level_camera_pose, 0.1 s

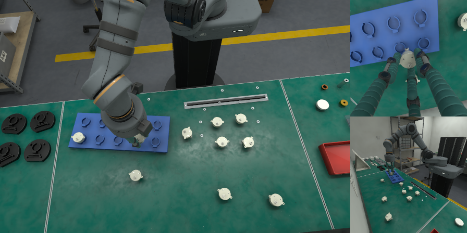R -142 639 221, 0 100 0, 89 0 46, 33. Base. Camera 1528, -4 91 41, 100 4 0
R465660305500600500589500546033 B500500500

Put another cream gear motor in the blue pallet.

R452660306500600500589500545027
